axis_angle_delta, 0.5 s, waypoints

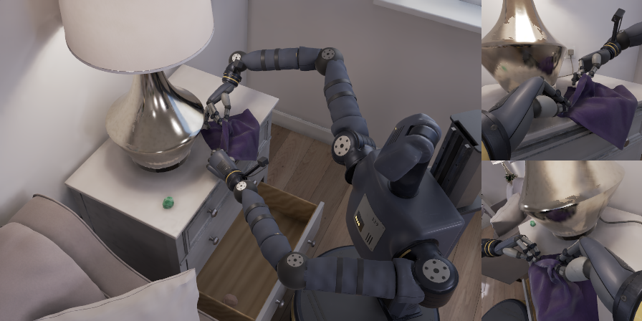R 390 -541 796, -2 77 -63, 100 -4 -8, 0, tips 18 43 123, 26 52 126, 6 45 124, -12 97 121, -27 104 102. L 420 -429 759, -20 -75 -63, -60 60 -52, 0, tips 14 -42 126, 25 -48 125, 6 -52 127, -10 -43 56, -22 -42 51. Camera 692 661 2007, -19 -63 -75, -96 28 1

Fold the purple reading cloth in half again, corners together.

right position: -2.1 0.3 -0.6; rotation: 0.06 -0.34 -0.94 8.7; thumb: 0.2 2.9 -1.6; index: -0.8 -1.9 -0.9; middle: -0.1 -1.2 -0.8; ring: 0.0 0.0 0.0; little: 0.0 0.0 0.0
left position: 0.0 0.0 -0.2; rotation: 0.82 -0.56 0.12 0.1; thumb: 0.6 -3.9 -1.9; index: -0.8 1.7 -0.9; middle: -0.2 2.2 -1.3; ring: -0.1 0.0 0.0; little: 0.1 0.1 0.0
